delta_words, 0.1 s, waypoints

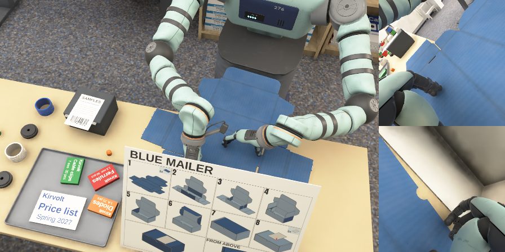R 27 935 443, 2 100 9, -21 10 -97, 26, tips 13 13 90, 13 68 92, 5 37 62. L 174 924 519, -1 100 1, 93 1 -36, 81, tips 13 11 103, 18 -89 104, 4 -91 105. Base. Camera 1717, 1 84 54, 100 -2 0

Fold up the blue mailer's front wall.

R right 2 up 10 away 2 ccw 1 close 5t500499500i501492500m501500500 L down 5 tipnear 1t500500500m498502502 B501501500
